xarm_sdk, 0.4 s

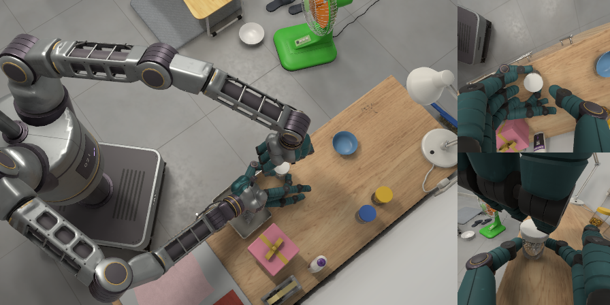R 923 61 46, 64 70 -32, 76 -63 15, 50, tips 0 -41 231, 37 134 229, 0 37 234, -37 125 232. L 925 77 162, -1 0 -100, 93 36 -1, 75, tips 0 53 232, 37 -51 235, 0 -50 235, -37 -50 235. Camera 816 -450 1796, -6 31 -95, 99 14 -2
right.set_servo_cartesian([922.9, 61.2, 45.8, 154.4, -69.0, 74.8])
right.set_gripper_position(211)
right.move_thumb(0.0, -41.0, 231.2)
right.move_index(36.8, 133.5, 229.5)
right.move_middle(0.0, 37.3, 233.6)
right.move_ring(-36.8, 124.6, 232.3)
left.set_servo_cartesian([924.9, 76.5, 161.7, -179.6, -0.1, 111.3])
left.set_gripper_position(318)
left.move_thumb(0.0, 53.5, 231.7)
left.move_index(36.8, -50.7, 234.5)
left.move_middle(0.0, -50.3, 234.6)
left.move_ring(-36.8, -50.3, 234.6)

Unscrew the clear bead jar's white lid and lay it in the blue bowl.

right.set_servo_cartesian([922.3, 62.6, 46.8, 154.4, -69.0, 74.7])
right.set_gripper_position(147)
right.move_thumb(0.0, -18.0, 224.2)
right.move_index(36.9, 142.2, 223.9)
right.move_middle(0.0, 3.5, 222.4)
right.move_ring(-36.9, 124.2, 232.4)
left.set_servo_cartesian([924.5, 77.7, 161.8, -179.7, 0.0, 111.2])
left.set_gripper_position(319)
left.move_thumb(0.0, 53.7, 231.7)
left.move_index(36.9, -51.1, 234.6)
left.move_middle(0.0, -50.9, 234.6)
left.move_ring(-36.9, -50.9, 234.6)
